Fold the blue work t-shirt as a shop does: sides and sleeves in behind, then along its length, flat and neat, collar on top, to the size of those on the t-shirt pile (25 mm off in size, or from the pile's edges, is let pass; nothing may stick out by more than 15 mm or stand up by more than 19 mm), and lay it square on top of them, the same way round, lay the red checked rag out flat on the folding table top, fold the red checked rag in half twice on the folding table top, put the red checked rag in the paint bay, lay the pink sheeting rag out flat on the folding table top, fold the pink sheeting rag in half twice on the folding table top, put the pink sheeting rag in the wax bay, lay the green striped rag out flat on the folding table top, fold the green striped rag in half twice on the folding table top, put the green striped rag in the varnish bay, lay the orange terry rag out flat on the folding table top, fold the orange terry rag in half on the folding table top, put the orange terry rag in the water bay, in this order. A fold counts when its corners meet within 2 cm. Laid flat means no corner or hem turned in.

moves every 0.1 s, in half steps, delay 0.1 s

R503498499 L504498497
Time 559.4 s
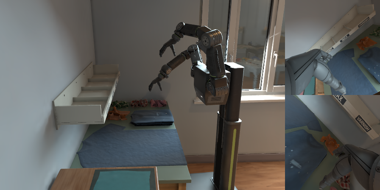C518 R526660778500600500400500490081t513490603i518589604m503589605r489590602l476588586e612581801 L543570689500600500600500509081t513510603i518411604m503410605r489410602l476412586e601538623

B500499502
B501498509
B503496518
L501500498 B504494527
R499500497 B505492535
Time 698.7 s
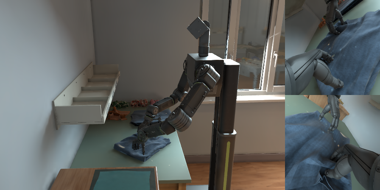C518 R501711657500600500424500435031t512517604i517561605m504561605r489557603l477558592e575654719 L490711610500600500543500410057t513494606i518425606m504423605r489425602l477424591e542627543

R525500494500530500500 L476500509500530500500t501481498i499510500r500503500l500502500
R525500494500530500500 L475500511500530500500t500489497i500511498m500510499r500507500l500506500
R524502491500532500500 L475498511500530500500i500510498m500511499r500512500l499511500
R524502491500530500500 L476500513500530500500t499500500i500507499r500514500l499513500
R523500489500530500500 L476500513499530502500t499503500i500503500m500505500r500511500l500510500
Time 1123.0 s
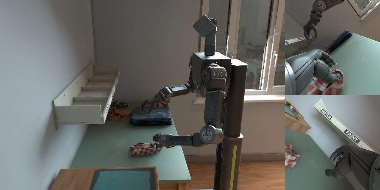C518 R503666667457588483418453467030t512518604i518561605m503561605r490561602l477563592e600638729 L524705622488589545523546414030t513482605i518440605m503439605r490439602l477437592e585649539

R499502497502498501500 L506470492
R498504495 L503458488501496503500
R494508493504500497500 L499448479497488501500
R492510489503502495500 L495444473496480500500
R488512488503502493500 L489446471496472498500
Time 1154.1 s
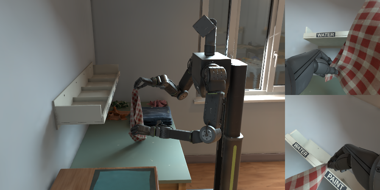C518 R487615640423558472446418480000t512536605i517542605m504538605r490538602l477540592e570646711 L482672607424541550563565543000t512468606i518456606m503457607r490462603l477460592e588654550

L506486483
L504492491496500503500
hold
hold
L503498499
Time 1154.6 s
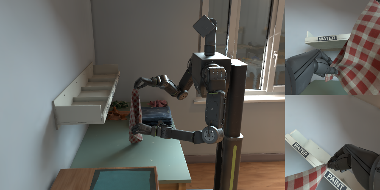C518 R487615640423558472446418480000t512536605i517542605m504538605r490538602l477540592e570646711 L483670604423541548561568540000t512468606i518456606m503457607r490462602l477460592e589653548

hold
hold
hold
hold
hold
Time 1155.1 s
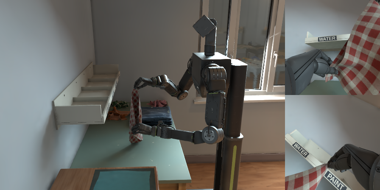C518 R487615640423558472446418480000t512536605i517542605m504538605r490538602l477540592e570646711 L483670604423541548561568540000t512468606i518456606m503457607r490462602l477460592e589653548

hold
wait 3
R502498501 L501496498498500499500
R501500503 L501492498495502497500
R500500504 L500486496489502495500
R499502506501500498500 L499478493484502492500
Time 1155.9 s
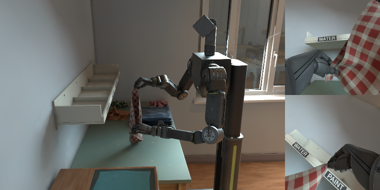C518 R487615640423558472446418480000t512536605i517542605m504538605r490538602l477540592e570646711 L482669603424543548562568538000t512468606i518456606m503457607r490462602l477460592e590653548

R499504511 L499468488477504492500
R498506514502500496500 L497462488472504489500
R496508518502500496500 L496456485469504490500
R493510519502500496500 L496452485469504490500
R491514520503500495500 L495450482468504492500
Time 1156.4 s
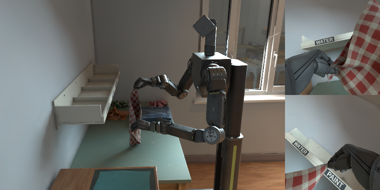C518 R486616643424559473444419479000t512536605i517542605m504538605r490538602l477540592e571644714 L482663601428555541568569526000t512468606i518456606m503457607r490462602l477460592e588651542

R491516520503500495500 L496448480468502494500
R491518524503500495500 L496446480469500496500
R490520526501498494500 L496446480470500499500
R491526529502498492500 L495444482471500504500
R489528528502498492500 L494444484473500505500
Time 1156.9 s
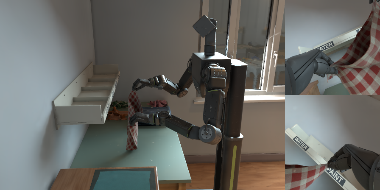C518 R483621648427563473441423478000t512536605i517542605m504538605r490538602l477540592e572642719 L480651596430566527570571508000t512467606i518456606m503457607r490462602l477460592e580644532

R489532528503498493500 L494444484475502506500e465466466
R486532525503498493500 L494444484476502504500e463462465
R488532521503498493500 L493442486477504502500
R488530516503498493500 L494442489480504500500
R490528513503498493500 L495446491484504497500
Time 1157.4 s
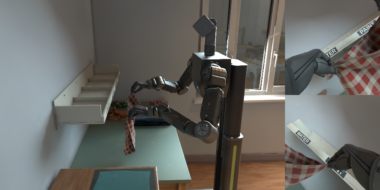C518 R481627653431567473437426476000t512536605i517542605m504538605r490538602l477540592e573639724 L479641593428568517568573496000t512467606i518456606m503457607r490462602l477460592e572637525

R490526511503498493500 L497452492486504496500
R492520507 L498462495490502498500
R496516505502498496500 L500472496492502498500
hold
L501492498
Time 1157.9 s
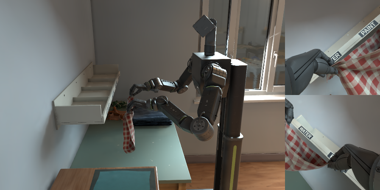C518 R479632655434570474435429473000t512536605i517542605m504538605r490538602l477540592e573637725 L478632591430571512570571488000t512467606i518456606m503457607r490462602l477460592e568632522

hold
hold
hold
hold
hold
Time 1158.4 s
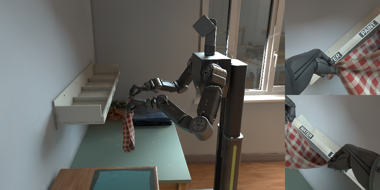C518 R479632655434571474435429473000t512536605i517542605m504538605r490538602l477540592e573637725 L478632591430571512570571488000t512467606i518456606m503457607r490462602l477460592e568632522

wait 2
L503498499t501484495
L502498496t501486496i500509497
L502498492
L501496489t501487497i499508497m501505498
L502496486
L500496485t500487497m501504498
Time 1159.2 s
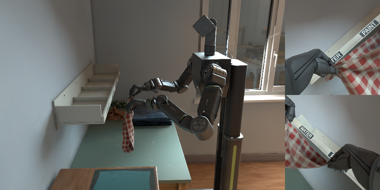C518 R479632655434571474435429473000t512536605i517542605m504538605r490538602l477540592e573637725 L477632589430571512570571488000t512469606i518457606m503457607r490462602l477460592e568631521

L501498483
L500498482i500506498
L500498482t501487497
L500496485
L501496489
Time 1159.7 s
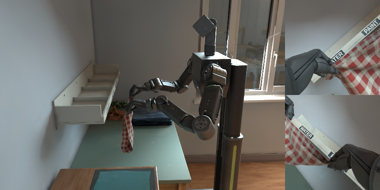C518 R479632654434571474435429473000t512536605i517542605m504538605r490538602l477540592e573637725 L477632586430571512570571488000t513469606i518457606m503457607r490462602l477460592e570629518

L502496492
hold
hold
hold
hold
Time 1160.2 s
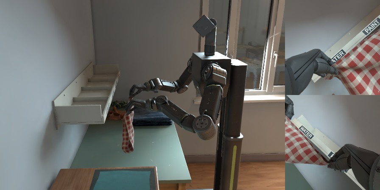C518 R479632654434571474435429473000t512536605i517542605m504538605r490538602l477540592e573637725 L477631585430571512570571488000t513469606i519457606m503457607r490462602l477460592e570628518

hold
hold
hold
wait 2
L504500495
L504500491
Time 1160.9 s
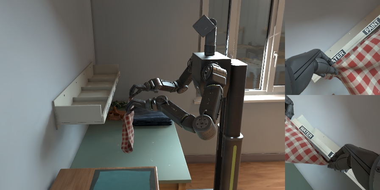C518 R479632654434571474435429473000t512536605i517542605m504538605r490538602l477540592e573637725 L477632585430571512570571488000t512469606i519457606m503457607r490462602l477460592e570628518

L505500489501502498500
L505498489
L503500488
L503500488
L503500488
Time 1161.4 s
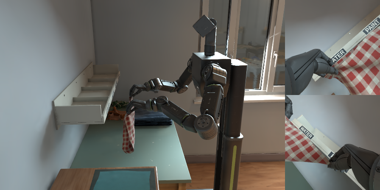C518 R479632654434571473435429473000t512536605i517542605m504538605r490538602l477540592e573637725 L477632583431571513570570488000t513468606i519457606m503458607r490462602l477460592e571627516

L503500488498500499500t500488497
hold
hold
hold
hold
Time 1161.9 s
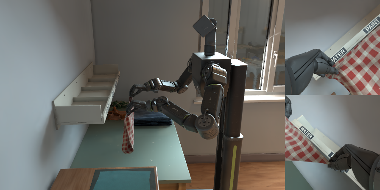C518 R479632654434571473435429473000t512536605i517542605m504538605r490538602l477540592e573638725 L478632582431572513570570487000t513468606i519456606m503458606r490462602l477460592e572626515

hold
hold
hold
hold
L503498495
L502498492499500502500t499489497i499506498
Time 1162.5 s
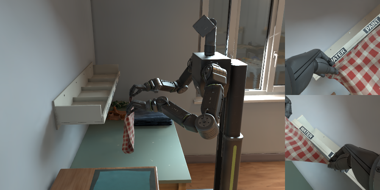C518 R479632654434571473435429473000t512536605i517542605m504538605r490538602l477540592e573638725 L477632582431572513570570487000t513468606i519456606m503458606r490462602l477460592e572626515

L500498491
L500498491499498502500
L500500491
L501500489
hold
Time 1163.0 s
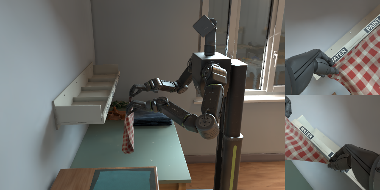C518 R479632654434571473435429473000t512536605i517543606m504538605r490538602l477540592e573638725 L477632581431571512570570488000t515468607i519456606m503458606r490462602l477460592e572625514

hold
hold
hold
R497504505 L499504502t497488497e496498500
R493512506 L497512507t498483495i498510496m500505498
R489524506501502498500 L492522516t498478493i498512495m500506497
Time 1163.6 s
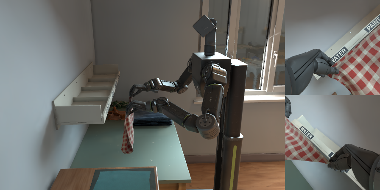C518 R479633654434570473435429473000t512536605i517543606m504538605r490538602l477540592e573638725 L477632581431571512570570488000t516468607i519456606m503458606r490462602l477460592e572625514

R489536504 L492536523t499477492i498513495
R494552504 L498550523m501506497
R502564501 L505562518
R513572500 L517570510
R526574497 L526572506m501506497
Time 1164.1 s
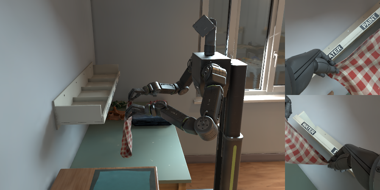C518 R477644655435571474434430473000t512536605i517543606m504538605r490538602l477540592e576641721 L476643584431571512570570488000t517468606i521456606m503459606r490462602l477460592e574632520

R535572496 L535572501e541526511
R543570498 L542570500
R547566500 L545568499
R548566500 L547566500
R546564501 L547566500
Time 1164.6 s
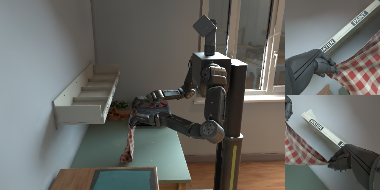C518 R485658654435571474434430473000t512536605i517543606m504538605r490538602l477540592e589647716 L484657584430571512570571487000t517468606i521456606m504459606r490462602l477460592e583637522

R545566499 L547568500
R545564499 L547568500e550518517
R547564500 L547566500e548516516
R548564500 L548564500e546514515
R550564501 L549564499e547514518
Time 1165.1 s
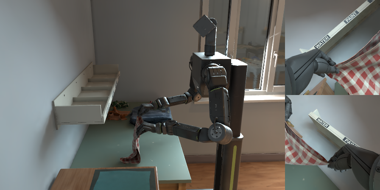C518 R493671654435571474434430473000t512536605i517543606m504538605r490538602l477540592e602651709 L492670584430571512570571488000t517468606i521456606m504459606r490462602l477460592e594641526

R553562500 L551564500e545512517
R553562500 L552566498e542510515
R553562500 L554564499e536506512
R554564499 L553564500
R552564498 L553564500
